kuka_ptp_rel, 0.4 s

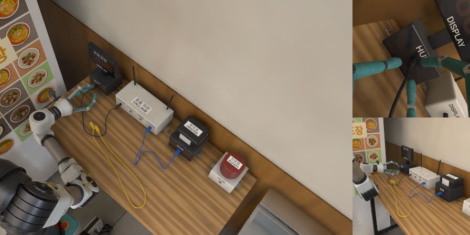R joints 25 1 -74 79 -54 -79 152, 615 111 45, 96 -14 -23, -1 -87 49, 36, tips 0 -24 200, 21 12 200, -22 12 199. Torso joints 367. Base. Camera -18 -569 1335, 48 18 -86, 49 -86 10

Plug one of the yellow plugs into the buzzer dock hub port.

PTP_REL {A1 -1.84, A2 1.84, A3 -1.57, A4 12.04, A5 1.59, A6 -5.05, A7 -9.10}
GRIP(35.9)
